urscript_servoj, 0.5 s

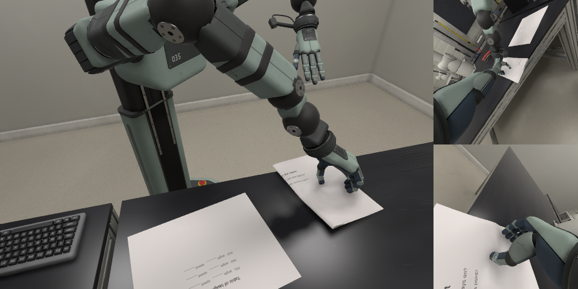R joints 111 6 34 87 18 9 -29, 586 -43 812, 0 0 -100, 92 39 0, 43, tips 13 12 104, 17 68 105, 3 67 105, -10 68 103. L joints 133 64 57 131 46 -9 -73, 411 170 969, 0 -1 -100, -58 81 -1, 23, tips 47 -87 62, 22 -121 81, 4 -125 91, -15 -122 82. Torso joints 690. Camera 627 -519 1258, -50 62 -60, 82 57 -9
servoj([1.9334, 0.1106, 0.5893, 1.5171, 0.3162, 0.1584, -0.5121]) # right
rq_move(119) # right
set_thumb([0.013, 0.012, 0.104]) # right
set_index([0.017, 0.068, 0.105]) # right
set_middle([0.003, 0.067, 0.105]) # right
set_ring([-0.010, 0.068, 0.103]) # right
servoj([2.3201, 1.1101, 0.9993, 2.2777, 0.8028, -0.1589, -1.2712]) # left
rq_move(182) # left
set_thumb([0.047, -0.087, 0.062]) # left
set_index([0.022, -0.121, 0.081]) # left
set_middle([0.004, -0.125, 0.091]) # left
set_ring([-0.015, -0.122, 0.082]) # left
set_torso([0.690])

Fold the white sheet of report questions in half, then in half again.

servoj([1.9070, 0.0378, 0.6399, 1.4652, 0.4895, 0.2015, -0.2888]) # right
rq_move(114) # right
set_thumb([0.012, 0.012, 0.104]) # right
set_middle([0.003, 0.070, 0.106]) # right
servoj([2.3191, 1.1081, 0.9994, 2.2759, 0.8021, -0.1591, -1.2708]) # left
rq_move(179) # left
set_index([0.023, -0.120, 0.082]) # left
set_middle([0.004, -0.129, 0.086]) # left
